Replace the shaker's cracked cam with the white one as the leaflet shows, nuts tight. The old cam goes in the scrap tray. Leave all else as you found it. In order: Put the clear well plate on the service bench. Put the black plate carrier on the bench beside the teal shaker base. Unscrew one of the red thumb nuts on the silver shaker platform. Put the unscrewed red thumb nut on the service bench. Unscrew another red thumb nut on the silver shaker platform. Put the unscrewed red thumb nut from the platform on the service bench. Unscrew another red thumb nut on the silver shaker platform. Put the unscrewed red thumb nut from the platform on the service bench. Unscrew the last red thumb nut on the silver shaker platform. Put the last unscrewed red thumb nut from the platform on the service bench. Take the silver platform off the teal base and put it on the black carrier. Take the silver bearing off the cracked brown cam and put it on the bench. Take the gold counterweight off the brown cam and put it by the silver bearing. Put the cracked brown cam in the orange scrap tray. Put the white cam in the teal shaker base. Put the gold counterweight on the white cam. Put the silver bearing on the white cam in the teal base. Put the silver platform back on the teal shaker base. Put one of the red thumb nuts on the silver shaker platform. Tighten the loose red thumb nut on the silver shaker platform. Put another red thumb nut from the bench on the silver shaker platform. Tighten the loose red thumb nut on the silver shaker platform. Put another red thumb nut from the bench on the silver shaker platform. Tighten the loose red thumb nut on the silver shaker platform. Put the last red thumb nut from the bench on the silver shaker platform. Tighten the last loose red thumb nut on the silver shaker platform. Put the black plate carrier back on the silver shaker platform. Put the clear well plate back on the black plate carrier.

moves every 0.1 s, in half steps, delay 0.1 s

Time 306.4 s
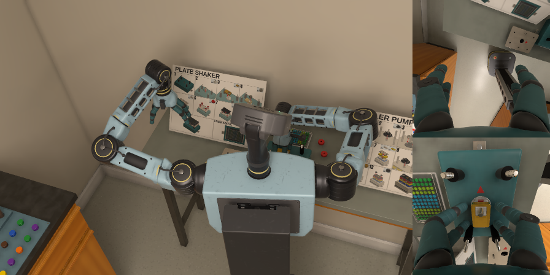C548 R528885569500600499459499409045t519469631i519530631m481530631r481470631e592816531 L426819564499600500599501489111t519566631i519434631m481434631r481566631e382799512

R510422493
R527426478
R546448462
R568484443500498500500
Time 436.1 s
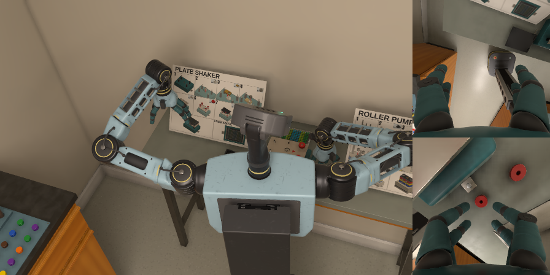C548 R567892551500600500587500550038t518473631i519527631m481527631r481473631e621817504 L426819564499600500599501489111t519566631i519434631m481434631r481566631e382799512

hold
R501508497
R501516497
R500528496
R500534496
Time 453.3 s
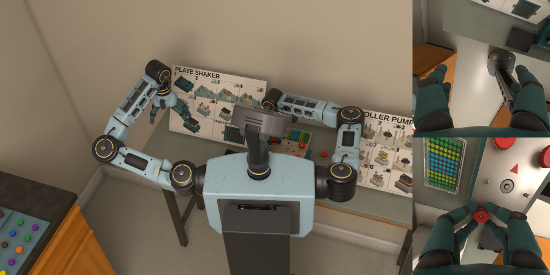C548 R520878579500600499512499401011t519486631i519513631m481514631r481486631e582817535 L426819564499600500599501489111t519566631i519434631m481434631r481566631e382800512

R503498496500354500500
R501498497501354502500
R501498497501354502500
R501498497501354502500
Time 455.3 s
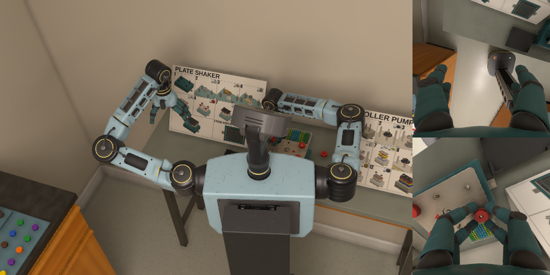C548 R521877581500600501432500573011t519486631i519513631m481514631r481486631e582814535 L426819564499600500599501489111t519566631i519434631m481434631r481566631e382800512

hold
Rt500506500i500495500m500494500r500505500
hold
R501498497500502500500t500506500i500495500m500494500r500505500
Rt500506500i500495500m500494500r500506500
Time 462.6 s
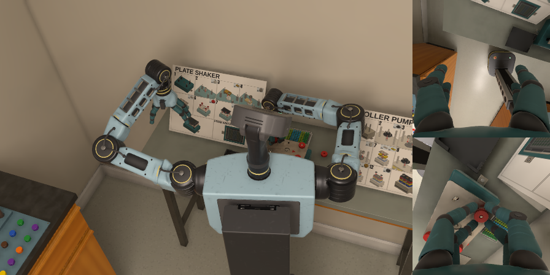C548 R521877581500600501469500595011t519486631i519513631m481514631r481486631e582814535 L426819564499600500599501489111t519566631i519434631m481434631r481566631e382800512

hold
hold
hold
R501498497500500500500
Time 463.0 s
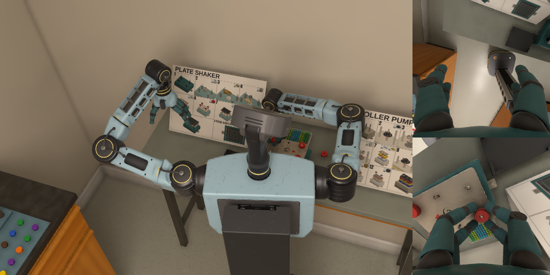C548 R521877581500600501432500573011t519486631i519513631m481514631r481486631e582814535 L426819564499600500599501489111t519566631i519434631m481434631r481566631e382800512

hold
Rt500505500i500495500m500494500r500505500
R502500499
Rt500505500i500494500r500505500
R502500499500502500500t500505500i500494500m500494500r500505500
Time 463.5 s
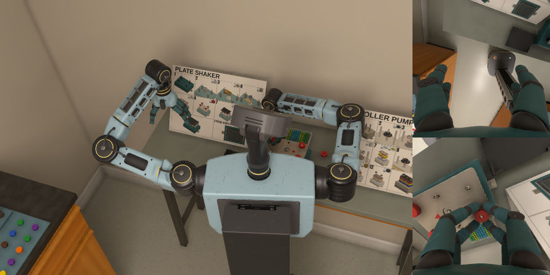C548 R521877581500600500432500573002t519491631i519509631m481509631r481490631e582814535 L426819564499600500599501489111t519566631i519434631m481434631r481566631e382800512

Rt500505500i500495500r500505500
R501498497500504500500t500507496i500488494m500488494r500511494
R501498497501512502500t500521486i500468476m500468476r500532477
R501500497501526502500t500533474i500454455m500454455r500545456
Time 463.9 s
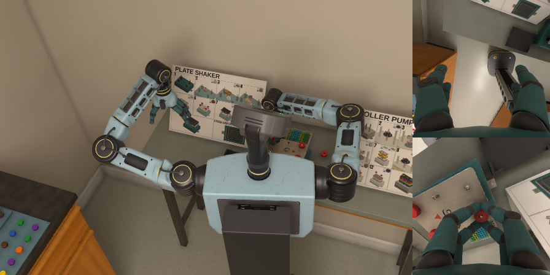C548 R521877581500600500433500574000t519494631i519506631m481505631r481494631e582814535 L426819564499600500599501489111t519566631i519434631m481434631r481566631e382800512

R501498497500556500500t500528481i500460465m500460465r500540466
R500498496500594500500t500528481i500459464m500460464r500540465
R500498496500624500500t500531477i500456457m500457457r500543458e495494503
R501496497500642500500t499531475i500455451m500456452r500544453
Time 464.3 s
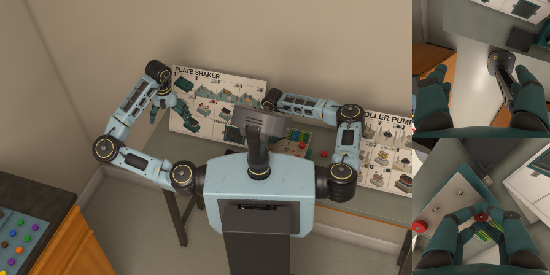C548 R521878581500600500465500593000t519498628i519504630m481503630r481496630e582814535 L426819564499600500599501489111t519566631i519434631m481434631r481566631e382800512

R501496497500646500500t499532473i500454447m500455449r500545450
R501498497500648500500m500455448r500545449
R501498497502648499500i500453446
R501498497502648499500r500544450
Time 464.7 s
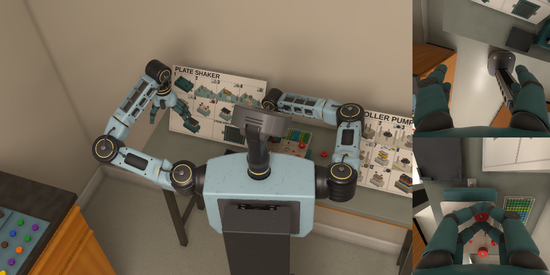C548 R521877580501600500556500583000t519499628i519505631m481503630r481497629e582814535 L426819564499600500599501489111t519566631i519434631m481434631r481566631e382800512

R501498497502648499500i500453445
R501498497500646500500
R502498499500646500500
R502498499500648500500m500455447
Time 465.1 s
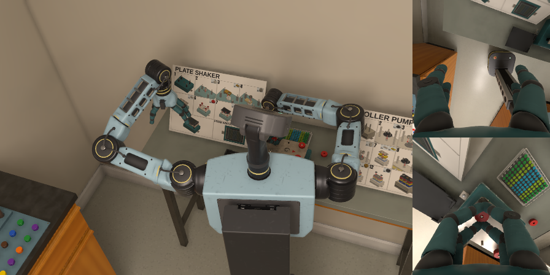C548 R521877580501600499599499511000t519499628i519506632m481503631r481497629e582814535 L426819564499600500599501489111t519566631i519434631m481434631r481566631e382800512

R501498497502648499500
R501498497502648499500i500452444
R503498496500648500500m500454446
R503498496500648500500
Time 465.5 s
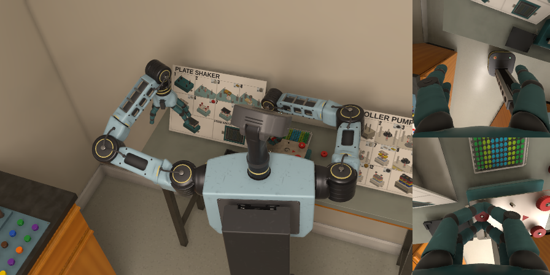C548 R521877579500600499573499431000t519501627i519504631m481503631r481499628e582815535 L426819564499600500599501489111t519566631i519434631m481434631r481566631e382800512

R501498497500648500500t500529476i500454446r500542452
R500498496500646500500i500453445r500541453
R500498496500646500500r500541454
R500498496500648500500t499529476m500453445
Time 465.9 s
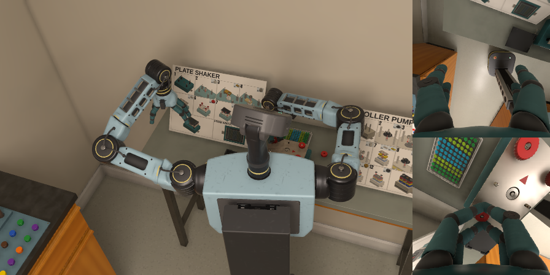C548 R520877580500600499506499400000t520501627i519505632m481505632r481500628e582816535 L426819564499600500599501489111t519566631i519434631m481434631r481566631e382800512

R500498496500648500500
R500498496500648500500m500453444
R500500496500646500500
R500500496500646500500i500452444
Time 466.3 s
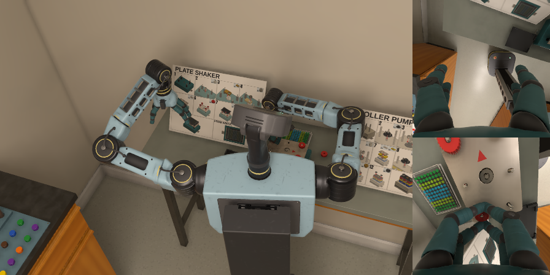C548 R520877580500600500420500439000t519501627i519506632m481505632r481500628e582817535 L426819564499600500599501489111t519566631i519434631m481434631r481566631e382800512

R500500496500648500500i500452443
R500500496500648500500e498500501
R501500497500622500500
R503500496500576500500
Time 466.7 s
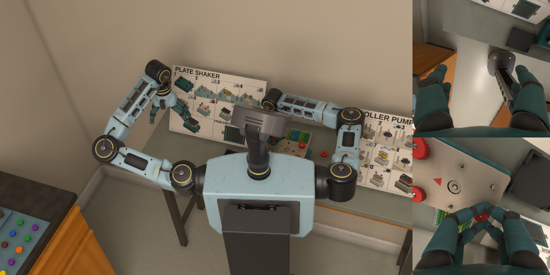C548 R520877581500600500401500510000t519501626i519507632m481506632r481500627e582818535 L426819564499600500599501489111t519566631i519434631m481434631r481566631e382800512

Rm500451443
hold
hold
hold
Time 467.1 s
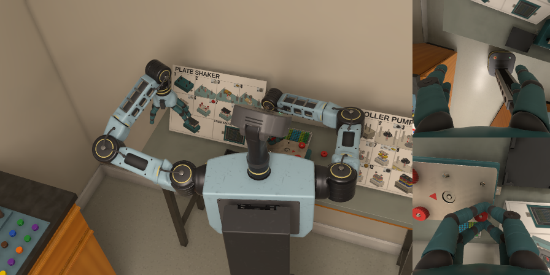C548 R520877581500600500406500533000t519501626i519507632m481507633r481500627e582818535 L426819564499600500599501489111t519566631i519434631m481434631r481566631e382800512

R503498496501496502500t499525480i500453450m500453450r500538461
R503498496500488500500t499512493i500468475m500468475r500523483
R503498496500472500500t499493502i500495494m500495494r500497500
R501500497500452500500t500486505i500506499m500506499r500487504
R501500497500418500500i500505499m500505499r500487504
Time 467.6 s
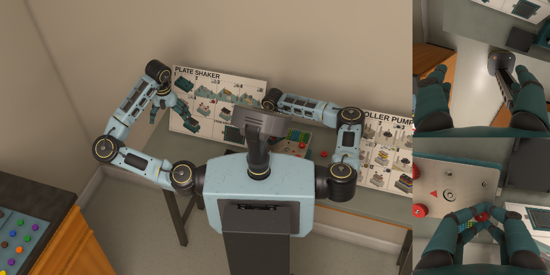C548 R520877581500600500403500524000t519499626i519509632m481509632r481498627e582818535 L426819564499600500599501489111t519566631i519434631m481434631r481566631e382800512

R504500498500386500500t500488505
R504500498500364500500t500494502r500491502
R504498498500356500500t500498500r500496501
R501498497500354500500r500499500
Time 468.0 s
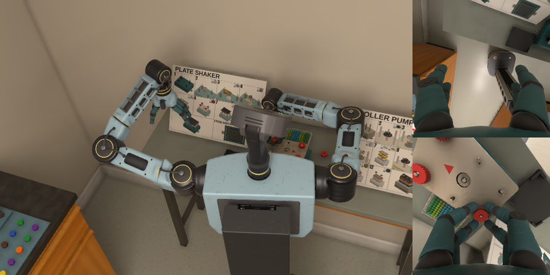C548 R520877581500600500408500460011t519486631i519513631m481513631r481486631e582817535 L426819564499600500599501489111t519566631i519434631m481434631r481566631e382800512

R501498497500354500500
R501498497501354502500
R501500497501354502500
R503500496500354500500
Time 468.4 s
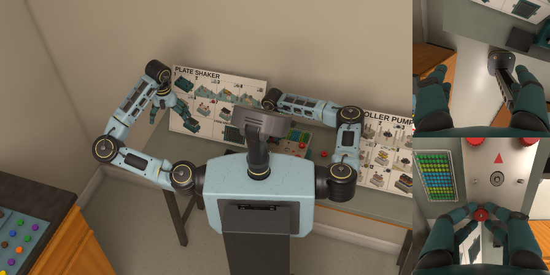C548 R520877580499600499481499402012t519486631i519513631m481513631r481486631e582816535 L426819564499600500599501489111t519566631i519434631m481434631r481566631e382800512

R503498496500354500500
R501498497500354500500
R501498497501354502500
R501500497501354502500
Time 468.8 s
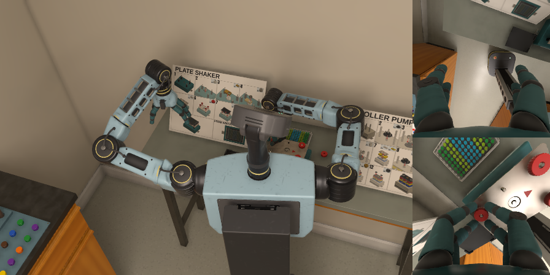C548 R520877579500600499562499421012t519486631i519513631m481513631r481486631e582816535 L426819564499600500599501489111t519566631i519434631m481434631r481566631e382800512

R503498496501354502500
R504498498500354500500
R504498498500354500500
R502500499500354500500
